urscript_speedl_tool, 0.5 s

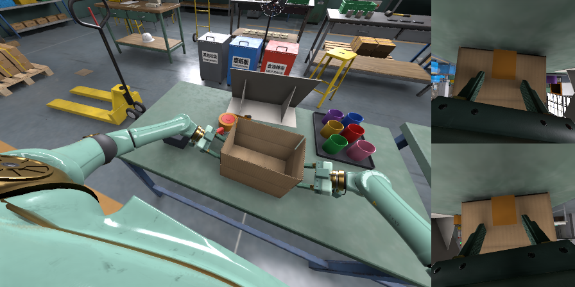R 313 530 261, -76 50 41, -38 17 -91, 70. L 37 525 375, 83 50 -26, 38 -17 91, 70. Base. Head 26 52. Camera 1358, 0 79 62, 100 0 0

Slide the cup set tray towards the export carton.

speedl(in_tool([0.024, -0.002, -0.043, 0.00, 0.00, 0.00]), a=5) # right
rq_move(93) # right
speedl(in_tool([0.029, -0.002, -0.038, 0.00, 0.00, 0.00]), a=5) # left
rq_move(93) # left
set_base([0.000, 0.000, 0.000])
set_head([0.00, 0.00])
